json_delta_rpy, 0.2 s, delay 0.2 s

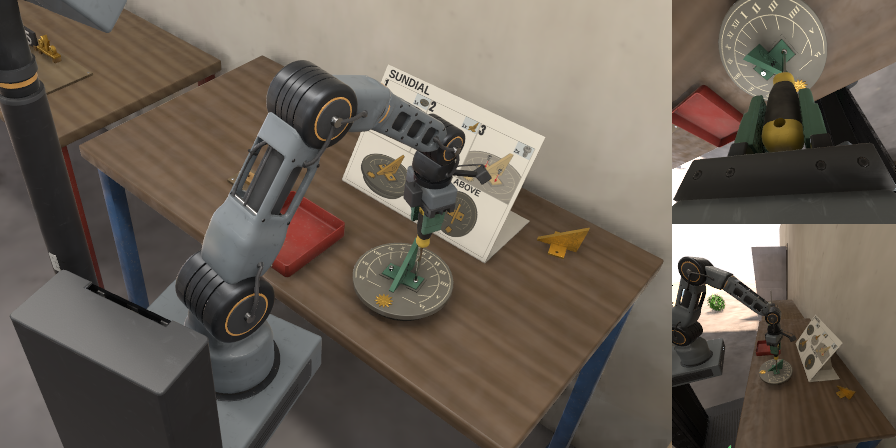R 479 -163 1055, 1 0 -100, -61 -79 0, 31. Base. Camera -531 -476 1982, 66 33 -67, 47 -88 3

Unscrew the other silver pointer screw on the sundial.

{"arm": {"position": {"x": -0.3, "y": 0.3, "z": 0.1}, "rotation": {"roll": 0.0, "pitch": -0.4, "yaw": 25.5}, "grip": 0.01}}
